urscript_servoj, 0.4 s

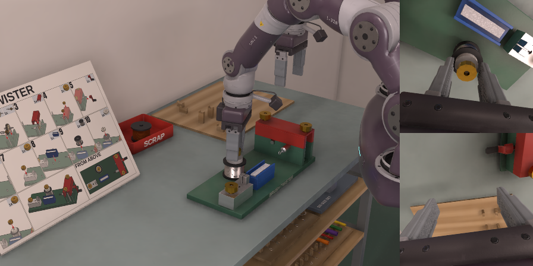R joints 34 19 11 116 0 33 -14, 345 -379 173, 0 0 -100, 34 94 0, 94. L joints -36 39 27 76 0 38 32, 433 -81 80, 1 0 -100, 7 100 0, 41. Torso joints 691. Base. Camera 194 1313 790, 21 -88 -43, -97 -23 2
servoj([0.5868, 0.3361, 0.1891, 2.0329, -0.0006, 0.5795, -0.2357]) # right
rq_move(0) # right
servoj([-0.6283, 0.6766, 0.4629, 1.3210, -0.0040, 0.6671, 0.5654]) # left
rq_move(145) # left
set_torso([0.691])
set_base([0.000, 0.000, 0.0000])

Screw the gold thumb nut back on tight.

servoj([-0.6271, 0.6781, 0.4613, 1.3195, -0.0040, 0.6724, 0.5655]) # left
rq_move(165) # left
set_base([0.000, 0.000, 0.0003])
